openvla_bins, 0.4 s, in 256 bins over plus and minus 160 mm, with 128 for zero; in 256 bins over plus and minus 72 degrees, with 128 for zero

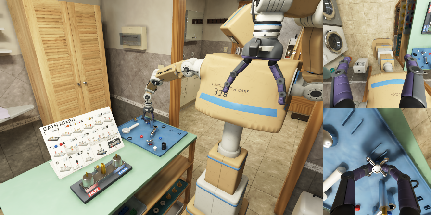R -113 121 1533, -1 91 40, 99 -6 16, 14, tips 0 -16 144, 0 15 145. L 256 -40 504, -2 92 39, -78 -26 57, 126, tips 0 75 146, 0 -74 147. Base. Camera 759, 1 -91 -40

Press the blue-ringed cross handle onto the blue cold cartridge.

129 124 127 128 128 128 1 128 128 128 128 128 128 128 128 128 128 128 128 255 128 128 128 128 128 128 128 128 128
